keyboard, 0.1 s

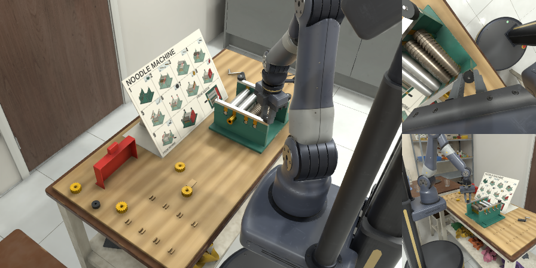R 231 886 1015, 0 100 0, 54 0 -84, 23. Base. Camera 1791, 1 69 73, 100 -1 0

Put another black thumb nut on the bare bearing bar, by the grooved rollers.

> e11 x23
